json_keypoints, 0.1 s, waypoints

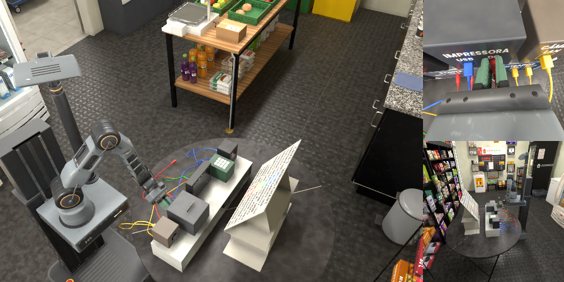R 349 290 158, 87 -1 -50, 8 -98 17, 12. Base. Camera 1055 -322 1535, -42 56 -72, 79 61 1
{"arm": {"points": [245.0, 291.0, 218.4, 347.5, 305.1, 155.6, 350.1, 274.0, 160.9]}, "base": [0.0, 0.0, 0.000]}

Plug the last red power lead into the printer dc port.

{"arm": {"points": [241.9, 289.4, 219.3, 343.8, 308.8, 155.4, 347.7, 267.9, 162.8]}, "base": [0.2, 0.0, -0.001]}
